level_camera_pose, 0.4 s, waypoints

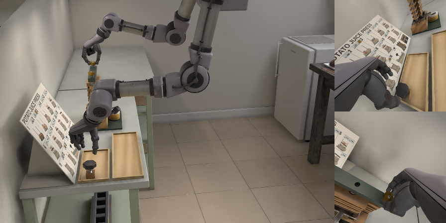R -376 472 1835, 1 100 -1, -100 1 -4, 21, tips 15 27 124, 22 64 125, 5 63 125, -12 41 58, -27 39 53. L -297 631 1222, 0 100 0, 80 0 -60, 54, tips 15 -12 124, 24 -81 125, 5 -81 125, -11 -40 66, -27 -38 59. Base. Camera 757, -1 37 93, 100 2 0
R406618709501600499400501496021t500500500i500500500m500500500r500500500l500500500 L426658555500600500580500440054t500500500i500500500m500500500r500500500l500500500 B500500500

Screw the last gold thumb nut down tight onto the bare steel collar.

R406618709500600500436500577006t502518495i499492498m500491497r500502498l500502498 L426657555500600500580500440054m500501500r500499499l500500499
